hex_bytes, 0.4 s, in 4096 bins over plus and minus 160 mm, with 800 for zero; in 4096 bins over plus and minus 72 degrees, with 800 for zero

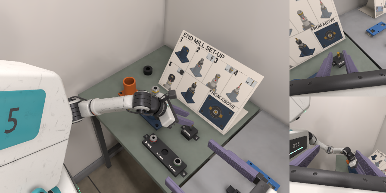R 102 500 230, -65 7 76, 76 1 65, 128. L 167 801 562, 71 68 20, 27 0 -96, 36. Camera 918, -1 76 65, 100 1 0

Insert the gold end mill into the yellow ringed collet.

8008008008008008000007CE80C86C7F5800809B7D
